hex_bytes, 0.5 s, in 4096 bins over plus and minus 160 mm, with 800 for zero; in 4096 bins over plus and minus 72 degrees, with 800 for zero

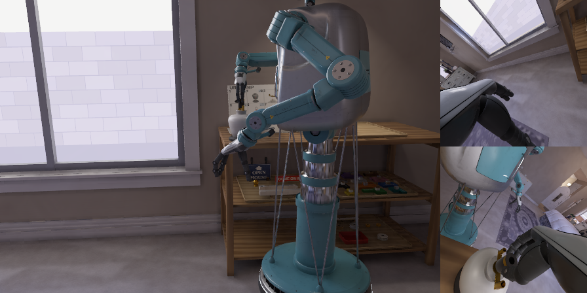R 104 149 1736, 0 100 0, -27 0 -96, 21, tips 15 26 124, 24 62 125, 6 63 125. L 39 350 1110, 0 100 0, 84 0 -54, 96, tips 15 12 123, 21 -106 124, 4 -106 125. Base. Camera 1097, 0 22 98, 100 2 0

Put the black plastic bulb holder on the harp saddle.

80280B80C8038059CCEE27FF7E18128008008008037F87F4800800800800800800000800800800800800800800800800800800800
